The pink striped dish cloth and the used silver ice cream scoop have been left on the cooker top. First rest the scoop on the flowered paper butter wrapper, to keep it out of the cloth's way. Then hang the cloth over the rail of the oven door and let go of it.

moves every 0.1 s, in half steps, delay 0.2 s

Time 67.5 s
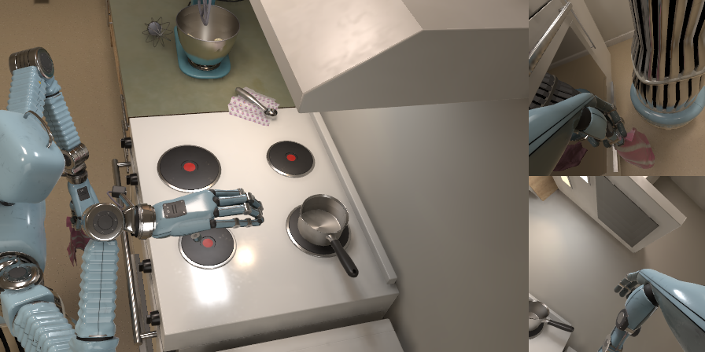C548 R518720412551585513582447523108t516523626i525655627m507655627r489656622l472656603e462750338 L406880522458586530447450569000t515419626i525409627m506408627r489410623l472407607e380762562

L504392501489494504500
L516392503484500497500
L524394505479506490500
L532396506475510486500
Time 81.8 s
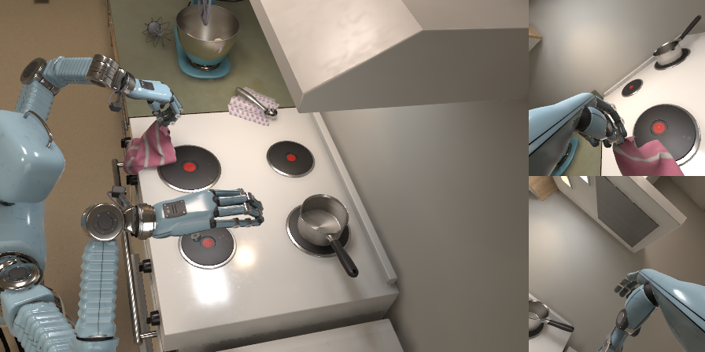C548 R518720412551585513582447523108t516523626i525655627m507655627r489656622l472656603e462750338 L474780542500600499406499466000t514417625i525409628m506407628r489410623l472407607e385774564

L489520498500514503500
L489520498500512503500
L487520497499512504500
L487520497499514504500
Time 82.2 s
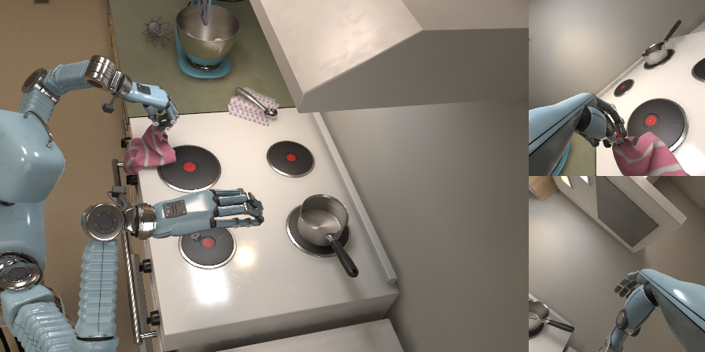C548 R518720412551585513582447523108t516523626i525655627m507655627r489656622l472656603e462750338 L471785541498600500403498476000t514417625i525409628m506406628r489410623l472407607e384784564

L489520498500514503500
L489520498499514502500
L487520497499514502500
L487518497500514503500
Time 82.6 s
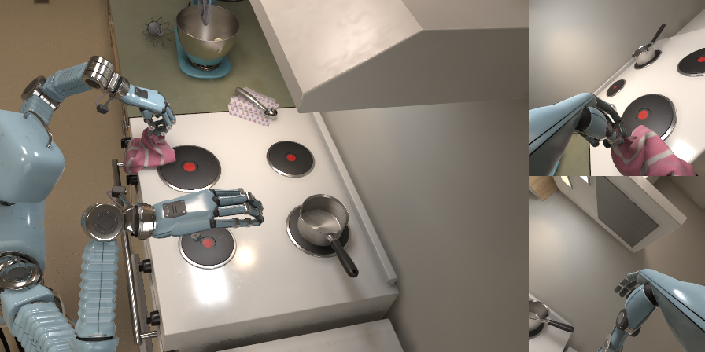C548 R518720412551585513582447523108t516523626i525655627m507655627r489656622l472656603e462750338 L468790541496600499401496486000t514417625i525409628m506406628r489410623l472407607e383790564

L487516497500514503500
L487512497500516503500
L486510498500516503500
L486510498500516503500
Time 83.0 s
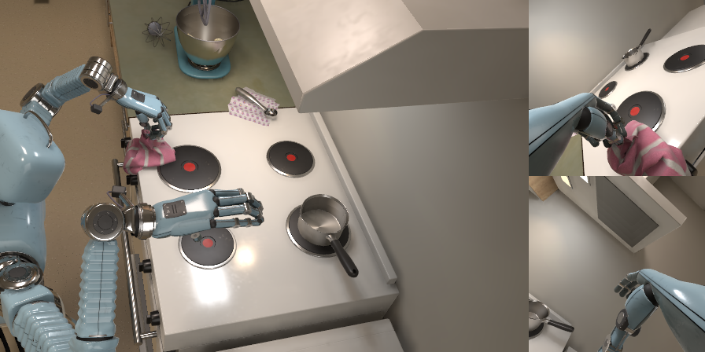C548 R518720412551585513582447523108t516523626i525655627m507655627r489656622l472656603e462750338 L466793540494600500400494497000t514417625i525409628m506406628r489410623l472407607e381797562

L487508497500514503500
L485508495500514503500
L485508495500516503500
L485510495500516503500
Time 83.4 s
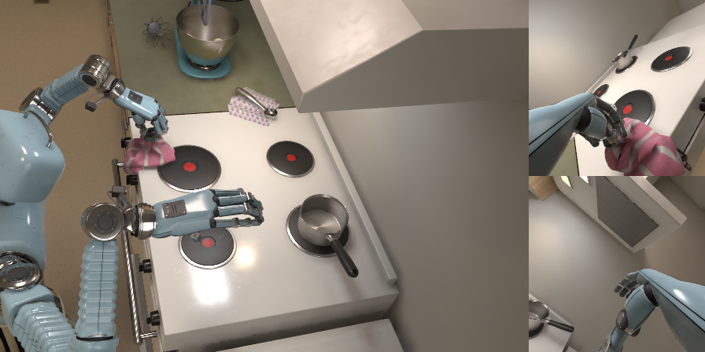C548 R518720412551585513582447523108t516523626i525655627m507655627r489656622l472656603e462750338 L463795540493600501401493509000t514417625i525409628m506406628r489410623l472407607e380800561

L487510497500516503500
L486508498500516503500
L484508497500516503500
L484508497500514503500
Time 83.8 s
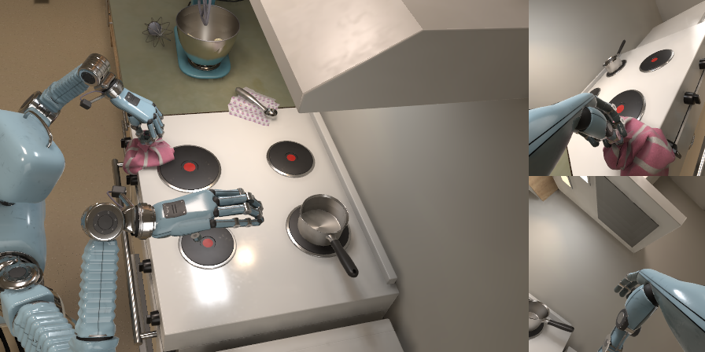C548 R518720412551585513582447523108t516523626i525655627m507655627r489656622l472656603e462750338 L460798539491600502403491521000t514417625i525409628m506406628r489410623l472407607e380803561

L484508494500516503500
L484510494502516504500e487498500
L481510494502516504500e479492500
L480508496502516504500e483488501
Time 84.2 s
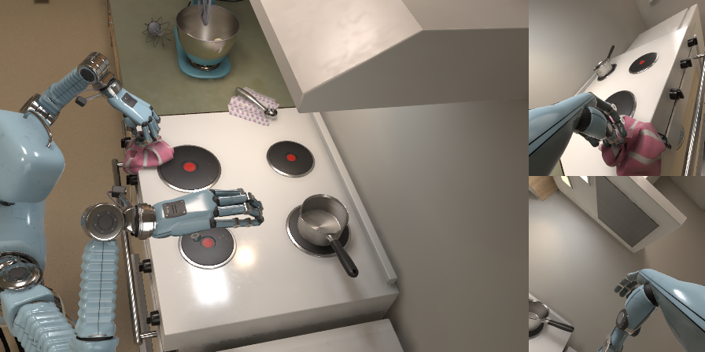C548 R518720412551585513582447523108t516523626i525655627m507655627r489656622l472656603e462750338 L456799538490599503406489533000t514417625i525409628m506406628r489410623l472407607e379805560

L481508494502516504500e489494501
L483510496503516505500
L481510494503516505500
L478508495503516505500e487494500
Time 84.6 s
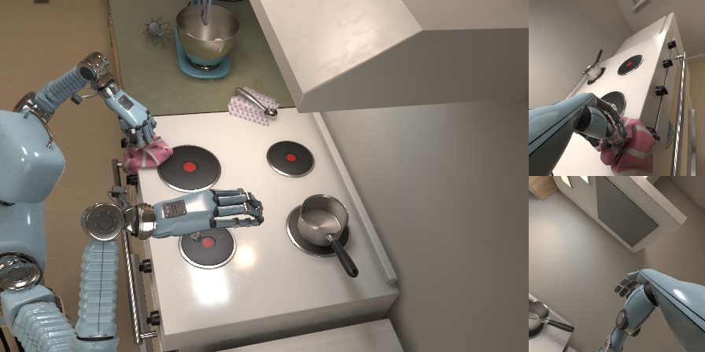C548 R518720412551585513582447523108t516523626i525655627m507655627r489656622l472656603e462750339 L452802537487599507411486543000t514417625i525409628m506406628r489410623l472407607e375804560

L481508494502516504500e482488500
L481508494502516504500e483486501
L484508494502514504500
L487506497502512504500
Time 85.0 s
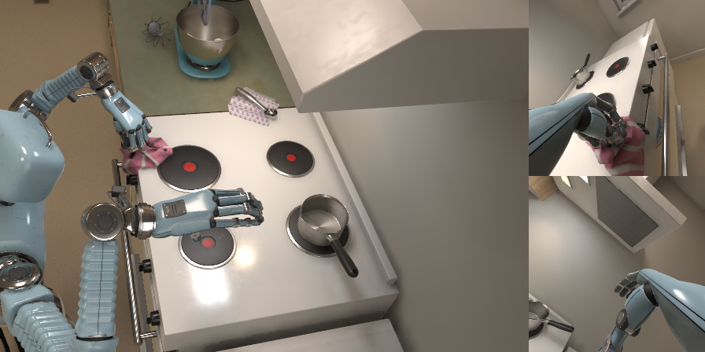C548 R518720412551585513582447523108t516523626i525655627m507655627r489656622l472656603e462750338 L448804536485598510418482553000t514417625i525409628m506406628r489410623l472407607e373802560

hold
hold
L498500499
hold
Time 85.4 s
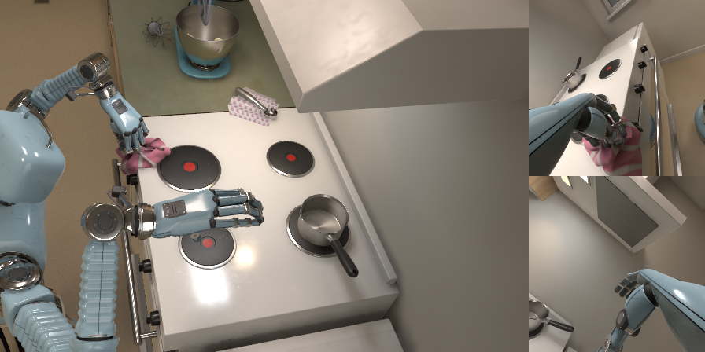C548 R518720412551585513582447523108t516523626i525655627m507655627r489656622l472656603e462750339 L445805536484598512422479559000t514417625i525409628m506406628r489410623l472407607e372802560

hold
L500498500
L500492500500494500500
L499482502498488499500
L496472502498484496500
L496464502498480496500
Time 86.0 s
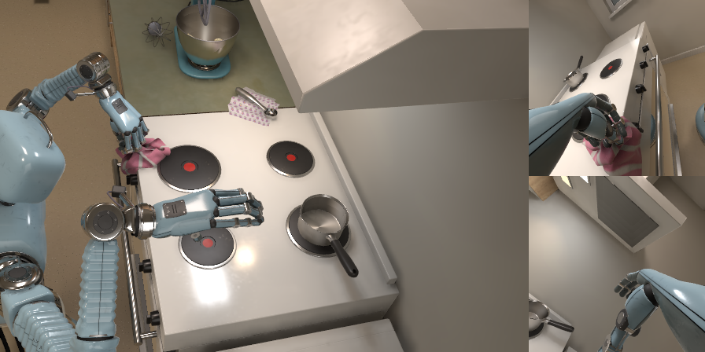C548 R518720412551585513582447523108t516523626i525655627m507655627r489656622l472656603e462750339 L445804536483598512420480556000t514417625i525409628m506406628r489410623l472407607e372801560

L497462500498476496500
L497462500498476496500
L496462502498476496500
L496462502498476496500
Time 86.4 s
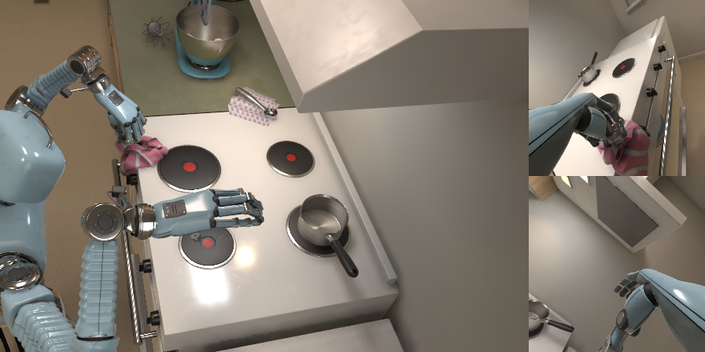C548 R518720412551585513582447523108t516523626i525655627m507655627r489656622l472656603e462750339 L445796536485599508411483543000t514417625i525409628m506406628r489410623l472407607e371799560

L496462502498476496500
L496460502498476496500
L496460502498476496500
L494462500498476496500
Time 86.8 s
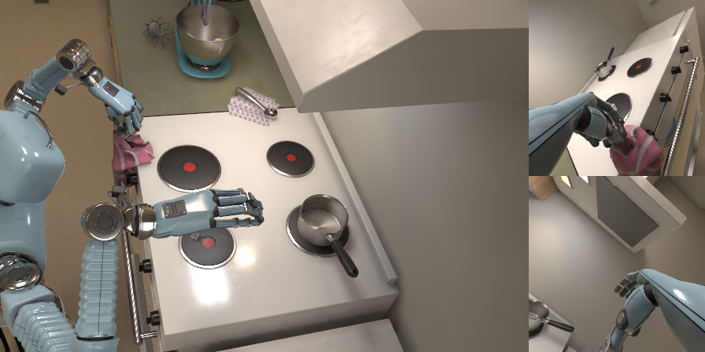C548 R518720412551585513582447523108t516523626i525655627m507655627r489656622l472656603e462750339 L444788536487599504404487526000t514417625i525409628m506406628r489410623l472407607e370794561

L494462500498476496500
L496460502501476496500
L497460500501476496500
L496460499500476497500
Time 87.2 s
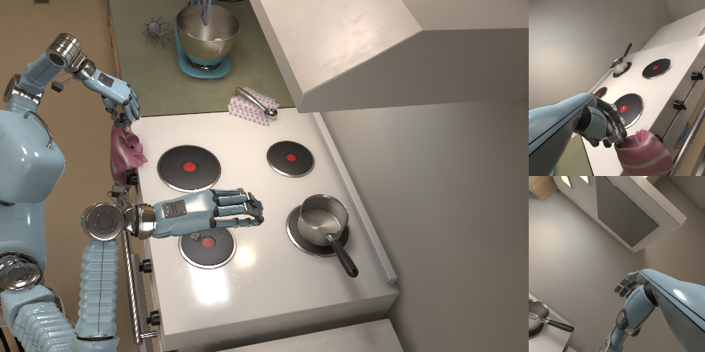C548 R518720412551585513582447523108t516523626i525655627m507655627r489656622l472656603e462750339 L443779536490599501401490508000t514417625i525409628m506406628r489410623l472407607e370789562

L493458499500478497500
L493458499500478497500
L496460499501478496500
L496460499501480496500
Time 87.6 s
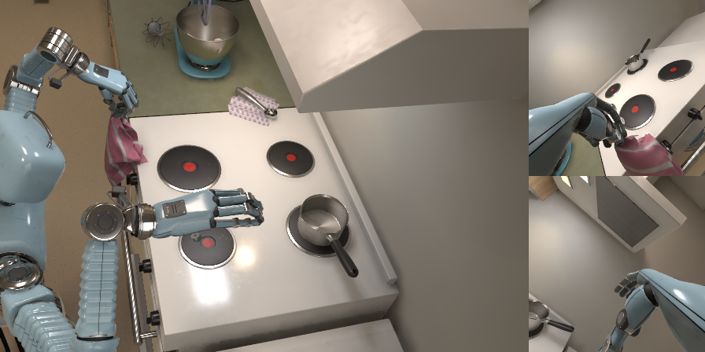C548 R518720412551585513582447523108t516523626i525655627m507655627r489656622l472656603e462750339 L442770536493600499401493490000t514417625i525409628m506406628r489410623l472407607e370780563

L494460498501480498500
L494458498501478498500
L494458498501478496500
L494460498501478496500
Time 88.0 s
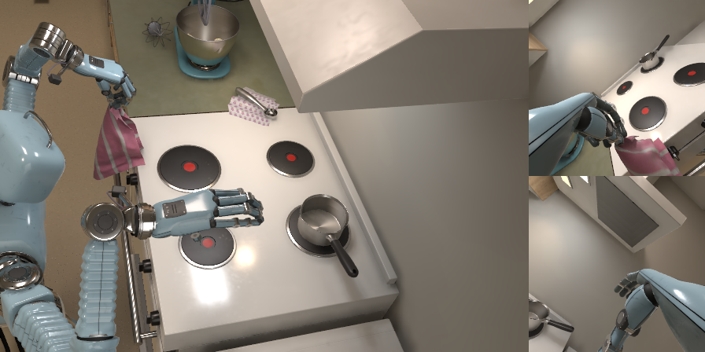C548 R518720412551585513582447523108t516523626i525655627m507655627r489656622l472656603e462750339 L441760536495600499404495472000t514417625i525409628m506406628r489410623l472407607e372768562

L493460499503478497500
L494458498503480497500
L494460498501480498500
L496462499500480497500
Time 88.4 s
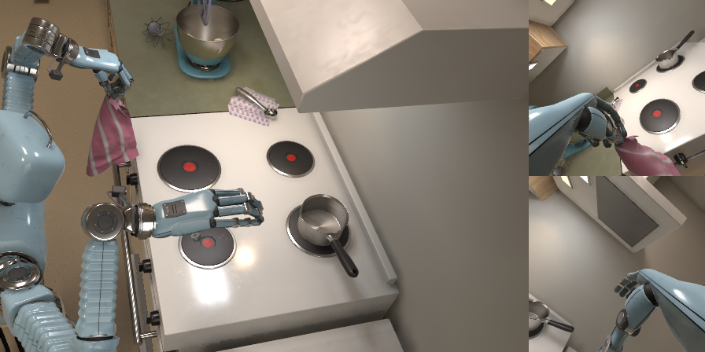C548 R518720412551585513582447523108t516523626i525655627m507655627r489656622l472656603e462750339 L440751535498600500410498457000t514417625i525409628m506406628r489410623l472407607e373759560

L496468499501484496500
L497478500501488498500e496474489
L498490499e494484492
L500498500
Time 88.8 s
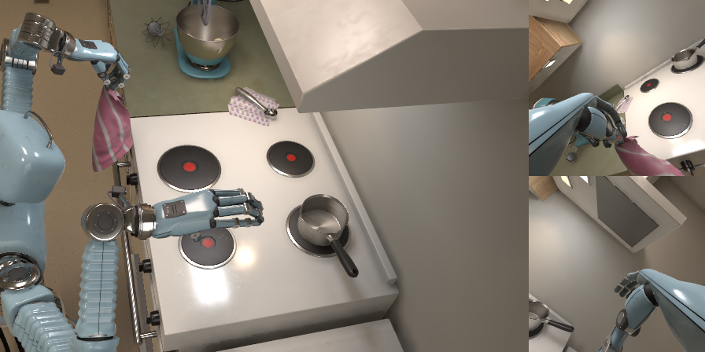C548 R518720412551585513582447523108t516523626i525655627m507655627r489656622l472656603e462750339 L439745535500600500415500447000t514417625i525409628m506406628r489410623l472407607e373752558

hold
hold
hold
hold
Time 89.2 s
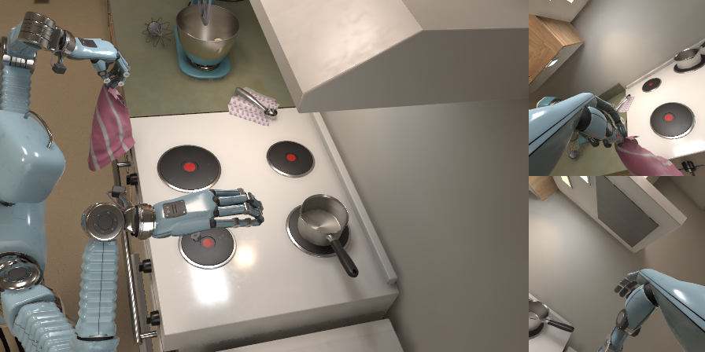C548 R518720412551585513582447523108t516523626i525655627m507655627r489656622l472656603e462750339 L439744535500600500416500446000t514417625i525409628m506406628r489410623l472407607e373750557

hold
hold
hold
hold
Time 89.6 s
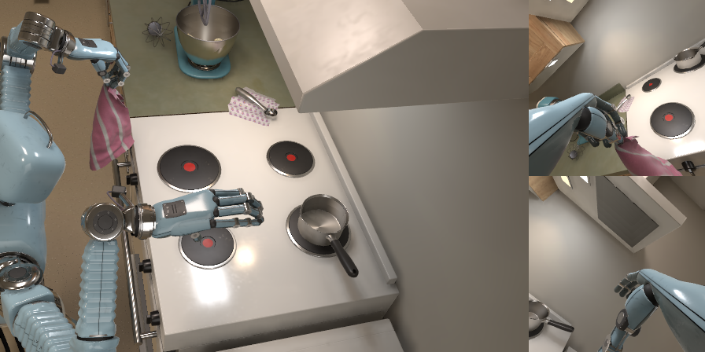C548 R518720412551585513582447523108t516523626i525655627m507655627r489656622l472656603e462750339 L439744535500600500416500446000t514417625i525409628m506406628r489410623l472407607e373751557

hold
hold
hold
hold
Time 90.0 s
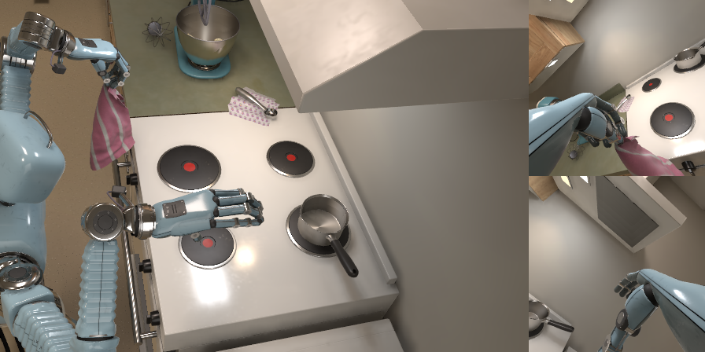C548 R518720412551585513582447523108t516523626i525655627m507655627r489656622l472656603e462750339 L439744535500600500416500446000t514417625i525409628m506406628r489410623l472407607e373751557

hold
hold
hold
hold
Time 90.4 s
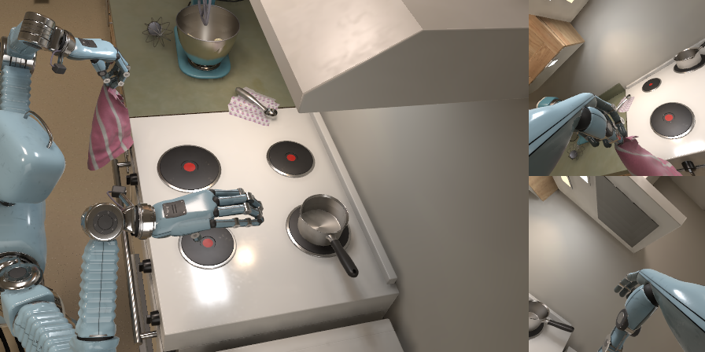C548 R518720412551585513582447523108t516523626i525655627m507655627r489656622l472656603e462750339 L439744535500600500416500446000t514417625i525409628m506406628r489410623l472407607e373751557

hold
hold
hold
hold
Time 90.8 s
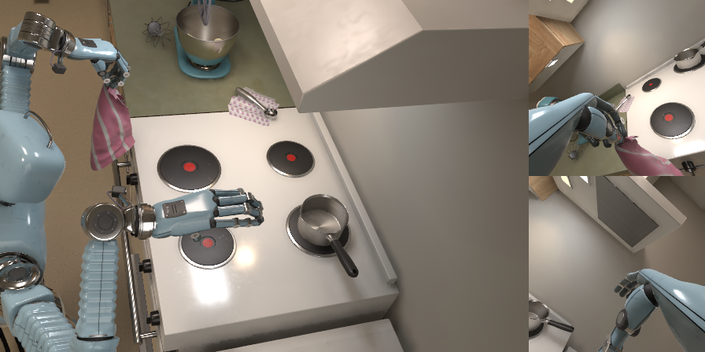C548 R518720412551585513582447523108t516523626i525655627m507655627r489656622l472656603e462750339 L439744535500600500416500446000t514417625i525409628m506406628r489410623l472407607e373751557

hold
hold
hold
hold
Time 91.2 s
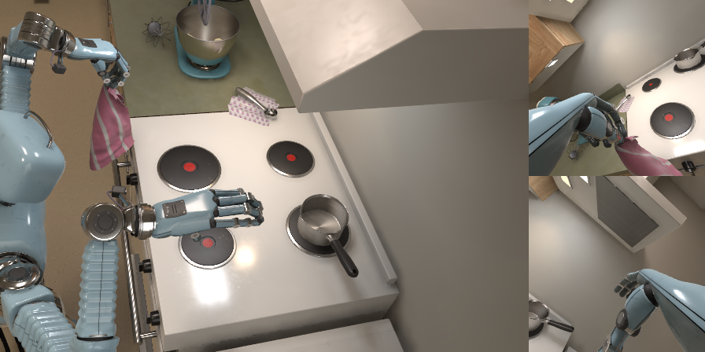C548 R518720412551585513582447523108t516523626i525655627m507655627r489656622l472656603e462750339 L439744535500600500416500446000t514417625i525409628m506406628r489410623l472407607e373751557

hold
hold
hold
L494512498
L489526498500502500500
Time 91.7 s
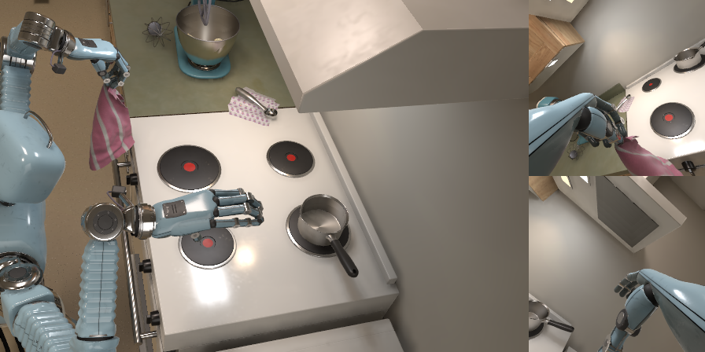C548 R518720412551585513582447523108t516523626i525655627m507655627r489656622l472656603e462750339 L439744535500600500416500446000t514417625i525409628m506406628r489410623l472407607e373751557

L487532500500504500500
L490534499500504500500
L494536500
L500536500500502500500
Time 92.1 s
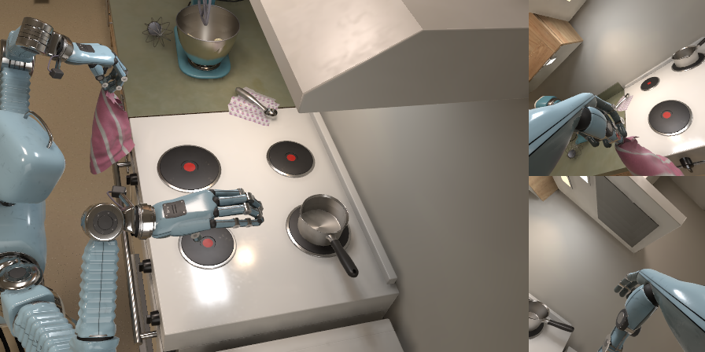C548 R518720412551585513582447523108t516523626i525655627m507655627r489656622l472656603e462750339 L438749535500600500415500447000t514417625i525409628m506406628r489410623l472407607e371755558

L506532502
L513528503
L522518505
L528508508
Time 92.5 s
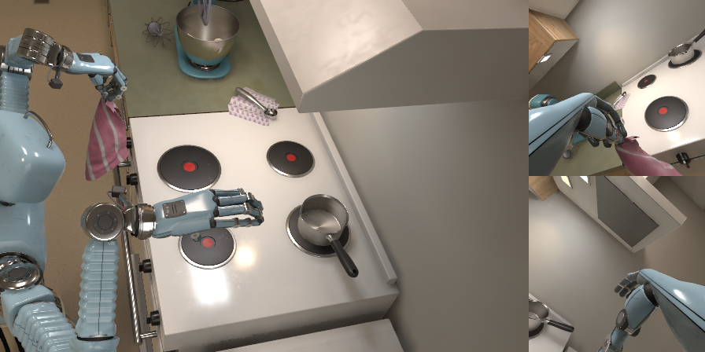C548 R518720412551585513582447523108t516523626i525655627m507655627r489656622l472656603e462750339 L438757536500600500414500449000t514417625i525409628m506406628r489410623l472407607e368761560

L532502509
L533502510
L535502509
L533500507
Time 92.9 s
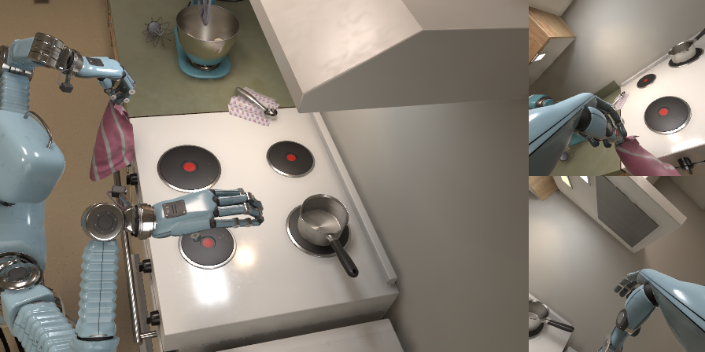C548 R518720412551585513582447523108t516523626i525655627m507655627r489656622l472656603e462750339 L444759537500600500414500449000t514417625i525409628m506406628r489410623l472407607e369760560

L532500509
L532502509
L532502509
L532504509
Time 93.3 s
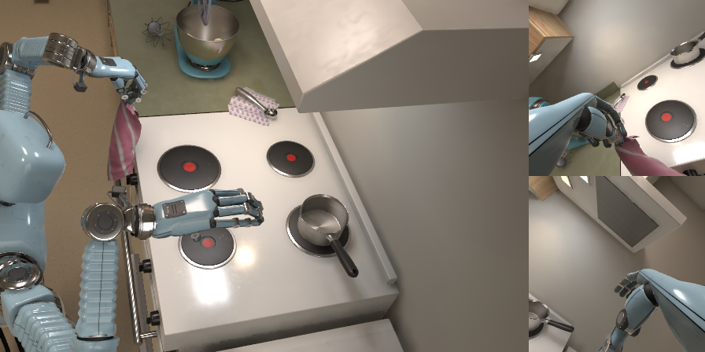C548 R518720412551585513582447523108t516523626i525655627m507655627r489656622l472656603e462750339 L452760539500600500414500449000t514417625i525409628m506406628r489410623l472407607e371757559

L533504507
L533504507
L532506509
L532506509
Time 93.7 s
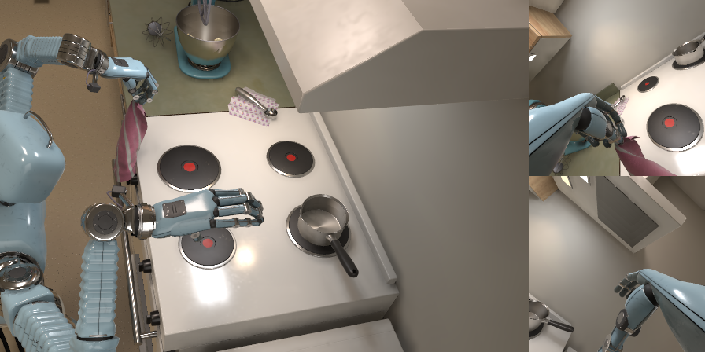C548 R518720412551585513582447523108t516523626i525655627m507655627r489656622l472656603e462750339 L458761541500600500414500449000t514417625i525409628m506406628r489410623l472407607e373755559

L528506508
L523504507
L513502503
hold
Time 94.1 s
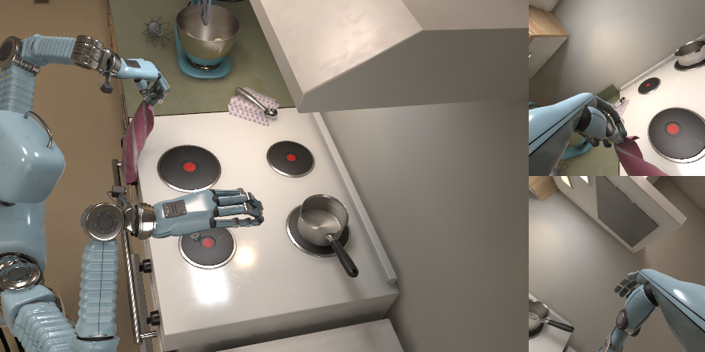C548 R518720412551585513582447523108t516523626i525655627m507655627r489656622l472656603e462750339 L465762543500600500414500449000t514417625i525409628m506406628r489410623l472407607e375752558

hold
hold
hold
hold
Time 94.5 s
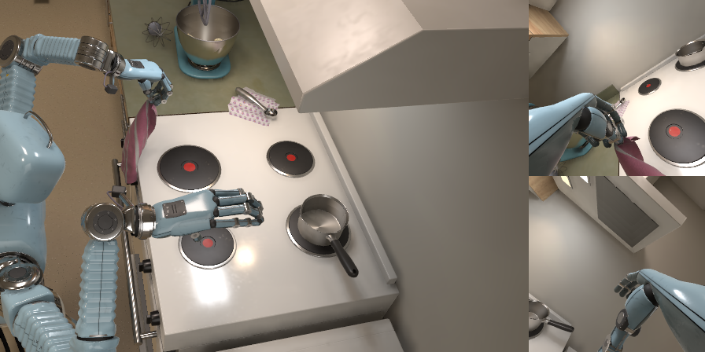C548 R518720412551585513582447523108t516523626i525655627m507655627r489656622l472656603e462750339 L467762543500600500414500449000t514417625i525409628m506406628r489410623l472407607e375751558

L498498499
hold
hold
hold
hold
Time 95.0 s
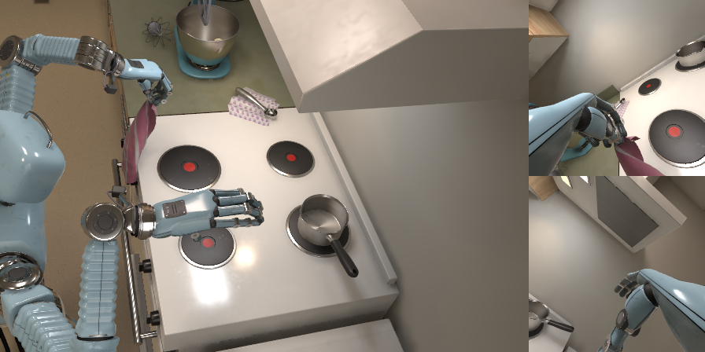C548 R518720412551585513582447523108t516523626i525655627m507655627r489656622l472656603e462750339 L467762543500600500414500449000t514417625i525409628m506406628r489410623l472407607e375751558

L496512499500502500500
L491524498500504500500
L491530498500506500500
L491532498500508500500
L490534496500508500500
